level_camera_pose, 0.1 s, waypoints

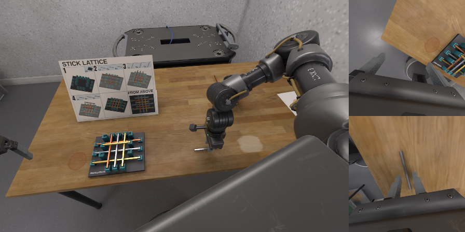R 155 641 331, 0 100 0, -12 0 99, 30. L -530 488 189, 0 100 0, 90 0 44, 110. Base. Head -26 52. Camera 663, 0 79 62, 100 0 0
R539660333500600500488500599030 L367622297500600500590500544110 B500500500 E500500

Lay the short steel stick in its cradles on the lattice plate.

R538664332500600500489500599022 E501500
